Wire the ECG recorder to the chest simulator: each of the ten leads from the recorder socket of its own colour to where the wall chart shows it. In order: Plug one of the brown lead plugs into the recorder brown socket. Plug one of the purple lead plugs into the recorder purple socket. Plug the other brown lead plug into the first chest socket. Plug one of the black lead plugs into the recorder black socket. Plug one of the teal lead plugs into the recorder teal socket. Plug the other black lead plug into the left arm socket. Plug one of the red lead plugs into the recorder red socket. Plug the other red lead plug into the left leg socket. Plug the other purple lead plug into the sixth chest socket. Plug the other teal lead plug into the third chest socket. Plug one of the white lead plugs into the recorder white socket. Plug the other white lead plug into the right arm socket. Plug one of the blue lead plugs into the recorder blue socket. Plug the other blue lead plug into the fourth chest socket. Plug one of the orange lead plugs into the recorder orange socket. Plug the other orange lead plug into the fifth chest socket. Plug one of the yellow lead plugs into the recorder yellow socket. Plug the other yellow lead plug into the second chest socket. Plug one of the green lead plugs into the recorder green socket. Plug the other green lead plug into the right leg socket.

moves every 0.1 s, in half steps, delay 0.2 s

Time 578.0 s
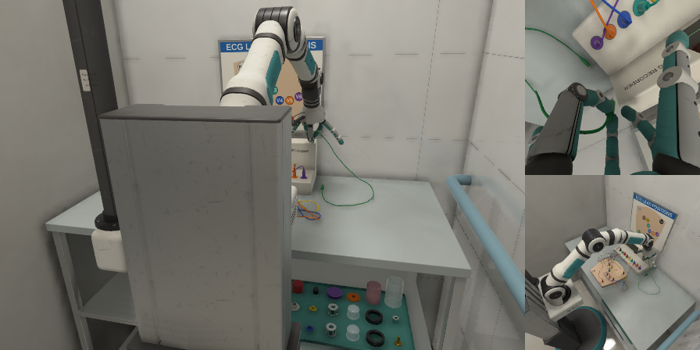C522 R540603588508595530523469592016t500487631i605466636m513518642r492510631l389464629e503500479

R401508428482502500500
R385506459480502501500
R376506497480500501500
R377504526482500500500
R378504543483500501500
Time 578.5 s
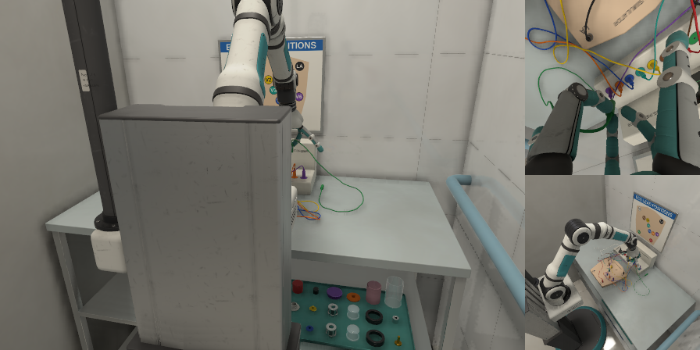C522 R514605569508598516523483596016t500487631i605466636m513518642r492510631l389464629e491492474

R379502549483502501500
R385502554486502501500
R395504560489500501500
R427510566493500502500
R459516573
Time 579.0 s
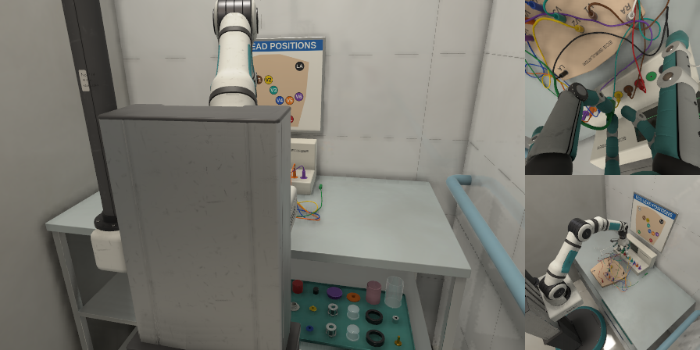C522 R482606581509600501524497597016t500487631i605466636m513518642r492510631l389464629e478506488

R478528568499500502500
R488558545
R496580523
R501574508
R503554500
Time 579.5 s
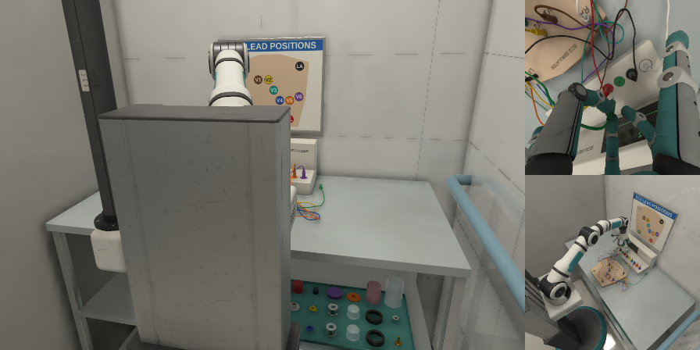C522 R472617597508600497524501597016t500487631i605466636m513518642r492510631l389464629e475529501

R503528497
hold
hold
R500500500502500501500
R500506503
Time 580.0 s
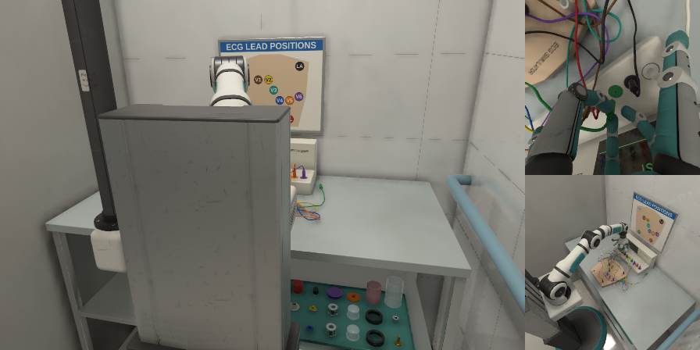C522 R472627598508600498524500597016t500487631i605466636m513518642r492510631l389464629e475533502

R499510504502500504500
R499508504
R500502503
hold
hold
